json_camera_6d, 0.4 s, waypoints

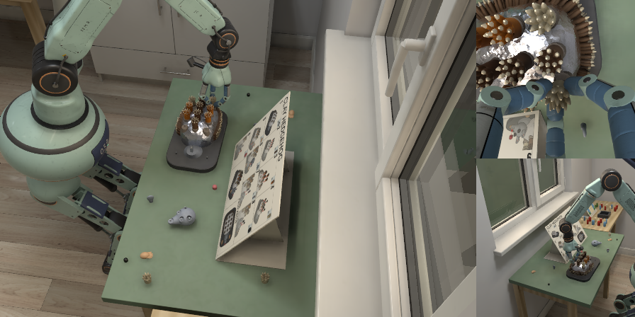R -82 -184 1555, -16 69 71, 80 -33 50, 12, tips 0 -12 146, 14 10 146, -11 6 146. Base. Camera 1210, 2 -63 -78
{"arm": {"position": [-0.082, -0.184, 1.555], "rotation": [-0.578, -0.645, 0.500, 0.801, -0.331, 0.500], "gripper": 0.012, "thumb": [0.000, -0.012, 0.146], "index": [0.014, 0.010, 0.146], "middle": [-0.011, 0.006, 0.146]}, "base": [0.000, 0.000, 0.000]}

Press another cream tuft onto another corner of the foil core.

{"arm": {"position": [-0.082, -0.179, 1.558], "rotation": [-0.578, -0.644, 0.501, 0.799, -0.322, 0.508], "gripper": 0.000, "thumb": [0.002, 0.004, 0.137], "index": [-0.012, -0.005, 0.127], "middle": [0.010, -0.004, 0.133]}, "base": [0.000, 0.000, 0.000]}
